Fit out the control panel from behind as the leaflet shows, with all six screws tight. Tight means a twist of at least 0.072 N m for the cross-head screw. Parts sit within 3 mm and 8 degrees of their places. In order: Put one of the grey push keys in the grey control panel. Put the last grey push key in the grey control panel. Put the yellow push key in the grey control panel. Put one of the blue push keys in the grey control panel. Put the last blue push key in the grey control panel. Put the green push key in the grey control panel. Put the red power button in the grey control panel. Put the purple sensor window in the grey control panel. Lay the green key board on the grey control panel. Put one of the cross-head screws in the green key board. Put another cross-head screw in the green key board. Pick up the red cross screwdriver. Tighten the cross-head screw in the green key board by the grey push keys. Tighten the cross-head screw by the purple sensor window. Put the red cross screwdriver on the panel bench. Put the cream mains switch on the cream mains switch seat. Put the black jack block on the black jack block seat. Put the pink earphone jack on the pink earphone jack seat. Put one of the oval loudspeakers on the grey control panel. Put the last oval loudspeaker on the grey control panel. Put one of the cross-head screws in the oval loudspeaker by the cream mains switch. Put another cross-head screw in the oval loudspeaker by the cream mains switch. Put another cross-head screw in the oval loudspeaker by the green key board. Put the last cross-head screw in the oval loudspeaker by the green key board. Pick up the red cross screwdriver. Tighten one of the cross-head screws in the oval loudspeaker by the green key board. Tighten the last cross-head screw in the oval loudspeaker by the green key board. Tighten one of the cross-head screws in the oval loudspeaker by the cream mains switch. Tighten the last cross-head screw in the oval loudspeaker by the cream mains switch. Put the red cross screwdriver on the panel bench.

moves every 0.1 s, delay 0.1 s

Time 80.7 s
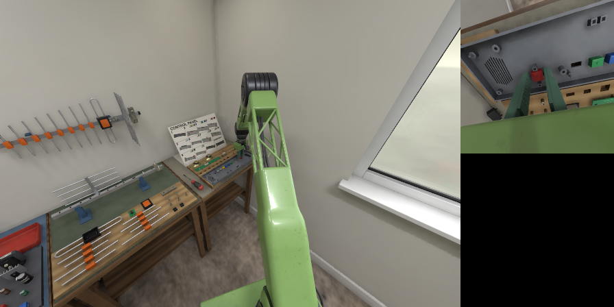C534 R516674486499600500429500429026e523532400

R487492502504500504500
R478496504508500507500
R474498505509500509500
R474498504509500510500
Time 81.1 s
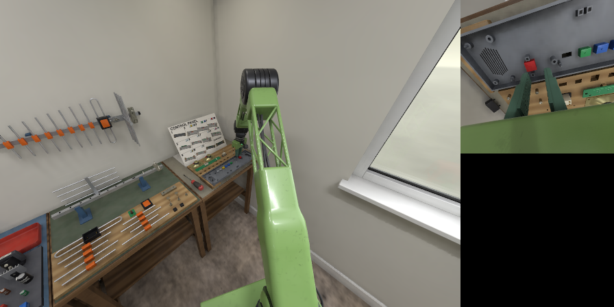C534 R509671487492599508429500429026e521528397

R475499504510500510500
R477501504509500509500
R487507503506500506500
R496515501
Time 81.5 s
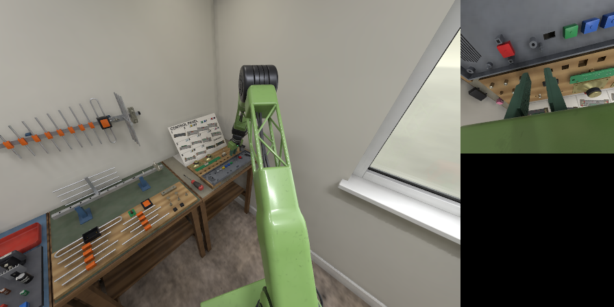C534 R499671489479596521429500429026e520527396

R500513500
R500508500
R500506500
R500506500
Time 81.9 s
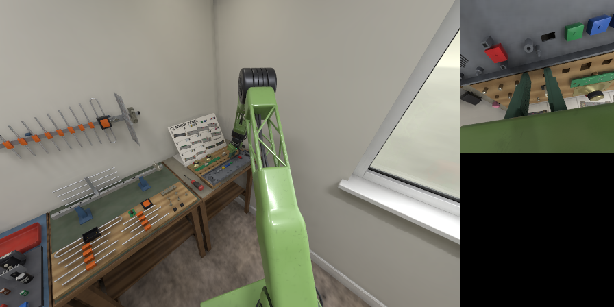C534 R498675489478595522429500429026e520529398

R500503500
hold
R500500500
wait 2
R500501500
R500502500
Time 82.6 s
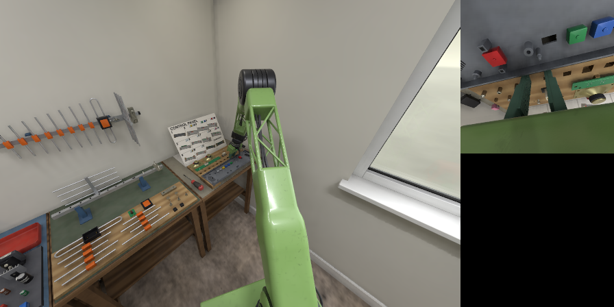C534 R498677489478595522429500429026e520530399

R500503499
R500502499
R500502500
hold
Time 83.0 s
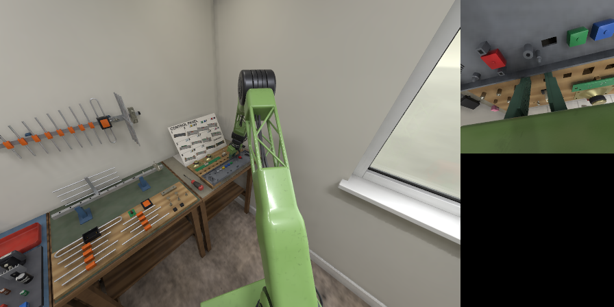C534 R498678489478595522429500429026e520531399

R500501500
R500501500
R500502500
hold
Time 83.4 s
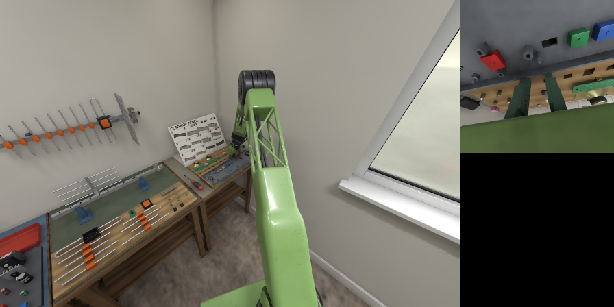C534 R498679489478595522429500429026e520531399

R500501500
R500502500
hold
R500500500
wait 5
R501501500
R501502500
hold
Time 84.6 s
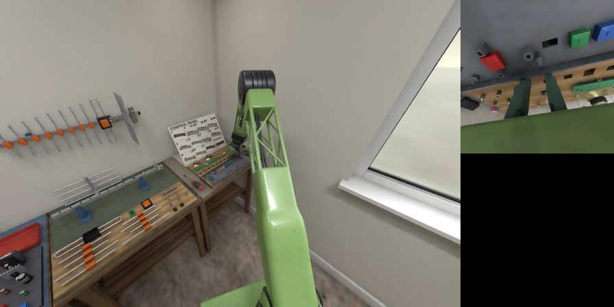C534 R498679489478595522429500429026e520531400

hold
R500503500500500500490
hold
hold
hold
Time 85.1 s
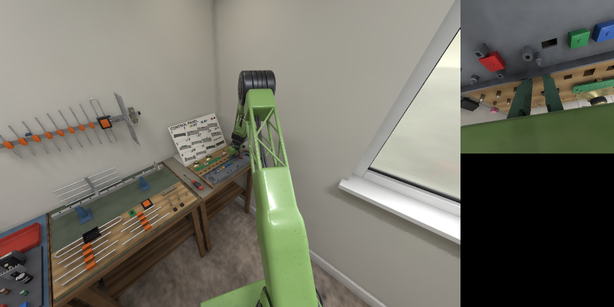C534 R498679489478595522429500429020e520531400

hold
R501501501
R500500501
R499500501
R498499501
R499499502
